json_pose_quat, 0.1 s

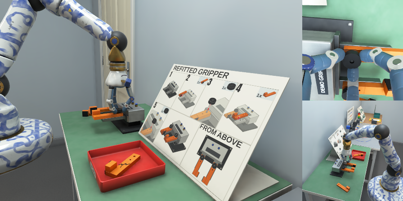R 465 -106 940, 0 -1 -100, -89 45 0, 23, tips 0 -22 146, 16 11 146, -14 9 146. Base. Camera 212 -821 1165, 47 85 -24, 88 -48 2
{"arm": {"position": [0.465, -0.106, 0.940], "rotation": [0.003, 0.523, -0.853, 0.001], "gripper": 0.023, "thumb": [0.000, -0.022, 0.146], "index": [0.016, 0.011, 0.146], "middle": [-0.014, 0.009, 0.146]}, "base": [0.000, 0.000, 0.000]}

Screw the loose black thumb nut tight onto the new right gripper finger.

{"arm": {"position": [0.465, -0.107, 0.944], "gripper": 0.008, "thumb": [0.000, -0.017, 0.144], "index": [0.010, 0.008, 0.143], "middle": [-0.008, 0.006, 0.143]}}
